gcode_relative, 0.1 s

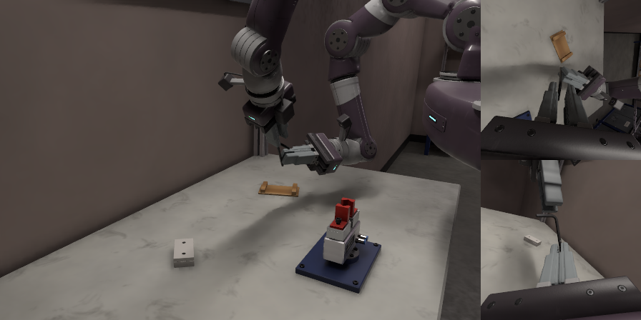R 413 -115 135, 68 73 5, 61 -60 51, 4. L 421 -47 199, -2 -65 -76, -45 -68 58, 16. Base. Camera 238 702 378, 32 -90 -29, -94 -33 0

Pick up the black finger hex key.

T1 G91 G1 X0.0 Y0.0 Z0.0 A0.0 B0.0 C0.0 S0.0
T2 G91 G1 X0.3 Y-6.2 Z-7.3 A0.1 B0.5 C0.8 S15.7
